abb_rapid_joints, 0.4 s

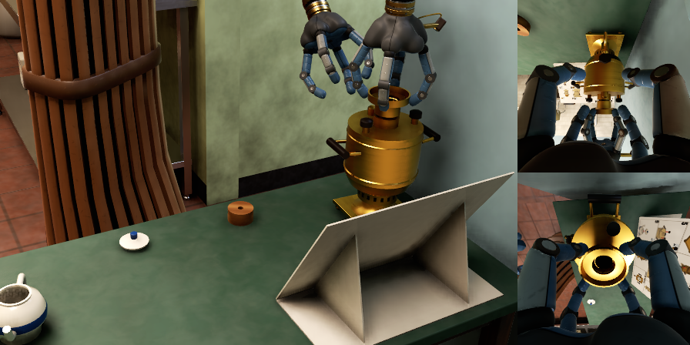R joints -67 80 115 80 -83 -64 63, 653 85 311, 0 0 -100, 18 -98 0, 84, tips 0 -52 178, 51 0 178, 0 52 179, -52 0 178. L joints 0 -27 10 122 39 -62 -95, 496 193 269, 60 -42 -68, 1 85 -53, 95, tips 0 57 179, 57 0 178, 0 -57 179, -57 0 179. Torso joints 622. Base. Camera 1138 -1309 908, -44 76 -48, 86 51 3
T_ROB_R: MoveAbsJ [-67.3,79.7,115.0,79.9,-83.2,-63.6,63.3], vmax, fine, tool0;
T_ROB_R: g_MoveTo 84.0;
T_ROB_R: Set_thumb [0.0,-51.7,178.3];
T_ROB_R: Set_index [51.4,-0.1,178.1];
T_ROB_R: Set_middle [0.3,51.9,178.7];
T_ROB_R: Set_ring [-52.3,0.1,178.3];
T_ROB_L: MoveAbsJ [0.0,-27.0,9.6,122.4,39.1,-62.2,-95.1], vmax, fine, tool0;
T_ROB_L: g_MoveTo 94.8;
T_ROB_L: Set_thumb [0.0,57.3,178.7];
T_ROB_L: Set_index [57.1,0.1,178.3];
T_ROB_L: Set_middle [-0.1,-57.1,178.6];
T_ROB_L: Set_ring [-57.1,0.0,178.6];
Set_torso [621.5];
Set_base [0.0,0.0,0.0];

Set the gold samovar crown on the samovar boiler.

T_ROB_R: MoveAbsJ [-66.8,79.2,115.8,78.9,-83.2,-62.7,63.5], vmax, fine, tool0;
T_ROB_R: g_MoveTo 69.0;
T_ROB_R: Set_thumb [0.0,-36.7,173.8];
T_ROB_R: Set_index [30.1,-0.2,171.7];
T_ROB_R: Set_middle [-0.5,29.7,172.5];
T_ROB_R: Set_ring [-30.3,-0.1,171.6];
T_ROB_L: MoveAbsJ [0.0,-27.0,9.6,122.2,39.2,-62.1,-95.2], vmax, fine, tool0;
T_ROB_L: Set_thumb [0.0,57.4,178.6];
T_ROB_L: Set_index [57.2,0.1,178.3];
T_ROB_L: Set_middle [-0.1,-57.7,178.5];
T_ROB_L: Set_ring [-57.2,0.0,178.5];
Set_torso [622.6];
Set_base [0.0,-0.1,0.0];
